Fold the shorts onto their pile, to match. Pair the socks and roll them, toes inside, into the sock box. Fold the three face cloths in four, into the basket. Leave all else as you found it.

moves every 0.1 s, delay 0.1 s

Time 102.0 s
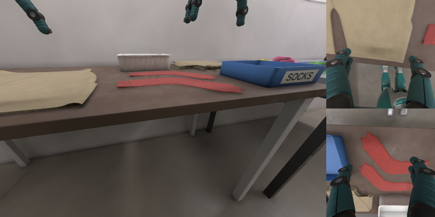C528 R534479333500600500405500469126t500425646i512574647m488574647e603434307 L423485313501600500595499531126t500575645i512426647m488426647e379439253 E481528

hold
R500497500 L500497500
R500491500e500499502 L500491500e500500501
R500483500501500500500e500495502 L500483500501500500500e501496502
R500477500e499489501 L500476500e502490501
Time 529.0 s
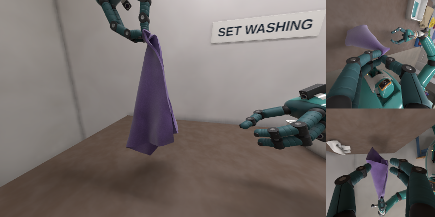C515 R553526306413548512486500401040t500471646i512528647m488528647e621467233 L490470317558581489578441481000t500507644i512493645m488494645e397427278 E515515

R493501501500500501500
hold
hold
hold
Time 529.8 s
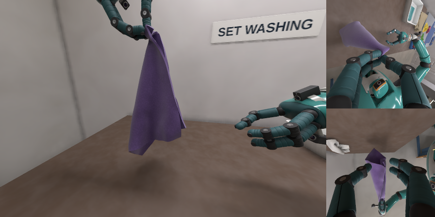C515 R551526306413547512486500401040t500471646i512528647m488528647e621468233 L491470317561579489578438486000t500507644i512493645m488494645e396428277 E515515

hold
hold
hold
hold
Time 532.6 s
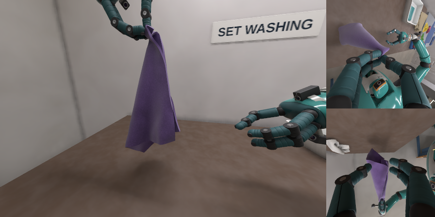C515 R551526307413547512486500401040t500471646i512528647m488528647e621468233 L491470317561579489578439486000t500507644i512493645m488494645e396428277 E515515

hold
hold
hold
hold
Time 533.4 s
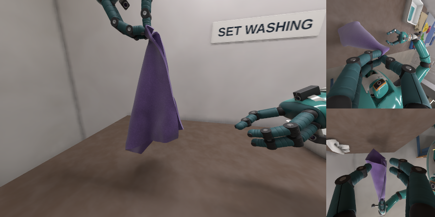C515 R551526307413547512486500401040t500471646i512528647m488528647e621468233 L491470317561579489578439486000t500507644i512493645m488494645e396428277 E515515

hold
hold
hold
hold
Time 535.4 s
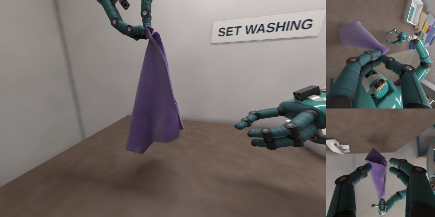C515 R551526307413547512486500401040t500471646i512528647m488528647e621468233 L491470317561579489578439486000t500507644i512493645m488494645e396428277 E515515

hold
R491502500501499503500t500501500i500499500m500499500
R482504501501497507500i500499500
R479505501500497508500t500504499i500497499m500497499
R479504502500498508500t500503500i500497500m500497500
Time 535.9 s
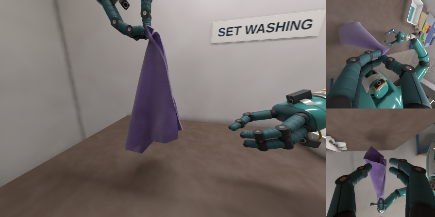C515 R545527307409540510489499401038t500472646i512527646m488527647e619473236 L491470317561579489578439486000t500507644i512493645m488494645e396428277 E515515

R479504501501498508500t500503499
R479505501501497508500t500502500m500498500
R479505501501497508500t500503500i500499500
R478504501500498508500t500506499i500496499m500496499
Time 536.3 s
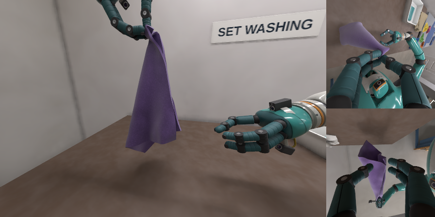C515 R536529307404529507493500400032t500475645i512525646m488524646e616481240 L491470317561579489578439486000t500507644i512493645m488494645e396428277 E515515

R478504501500498508500t500501500i500499500m500499500
R479504502501497508500t500503499i500496499m500496499e489516510
R480505501501497508500t500500501i500500501m500500501e488517510 Le501497498
R479505501500498508500t500504500i500497500m500497500e487518509
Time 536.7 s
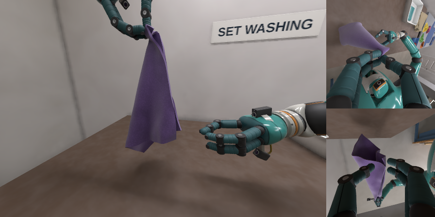C515 R526530308402517503497499400026t500479645i512522646m488522646e611488244 L491470317561579489578439486000t500507644i512493645m488494645e397427277 E515515

R479503501500498508500t500499501i500501501m500501501
R480504501501498508500t500504499i500496499m500496499
R488503501t500499500i500499500m500499500
hold
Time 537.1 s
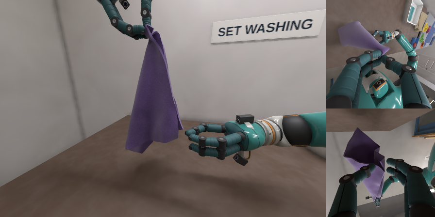C515 R518532308400507500500500400022t500481645i512520646m488520646e606495247 L491470317561579489578439486000t500507644i512493645m488494645e397427277 E515515

R500499501500500500500t500498501
hold
hold
hold
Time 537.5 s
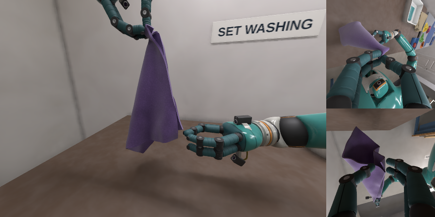C515 R518532308400507500500500400024t500479646i512520646m488520646e605495247 L491470317561579489578439486000t500507644i512493645m488494645e397427277 E515515

hold
hold
hold
hold
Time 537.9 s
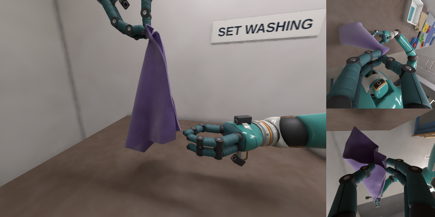C515 R518532308400507500500500400024t500479646i512520646m488520646e605495247 L491470317561579489578439486000t500507644i512493645m488494645e397427277 E515515

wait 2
R494501498
R489502497t500501499
R486502497t500501500i500499500m500499500
R487502497
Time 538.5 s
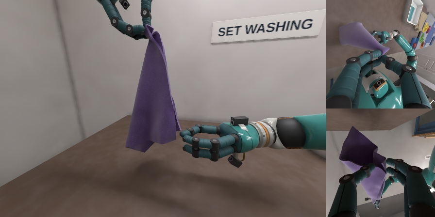C515 R514532308400507500500500400023t500479645i512520646m488520646e605496247 L491470317561579489578439486000t500507644i512493645m488494645e397427277 E515515

R487502497
R486502497
R486502497
R488502497t500503500i500497500m500497500
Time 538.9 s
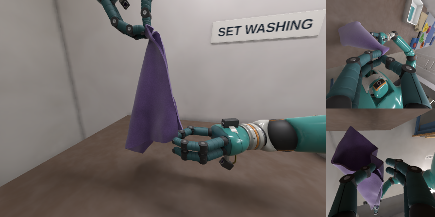C515 R509533306400507500500500400022t500480646i512519646m488519646e603497248 L491470317561579489578439486000t500507644i512493645m488494645e397427277 E515515

R493500498t500504499i500498500m500498500
R497498499t500503500i500498500m500498500
R499497499i500499500m500499500
R500497499t500504499i500497499m500497499
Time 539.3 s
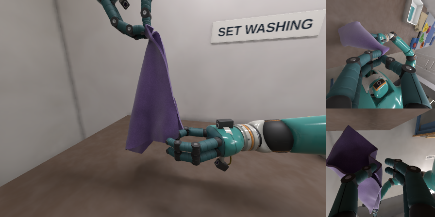C515 R506533306400507500500500400017t500483645i512517646m488517646e603497249 L491470317561579489578439486000t500507644i512493645m488494645e397427277 E515515

R500497500t500503500i500498500m500498500
R500497500t500505500i500496500m500496500
R500496499i500497501m500497501
R500497499t500504500i500496500m500496500
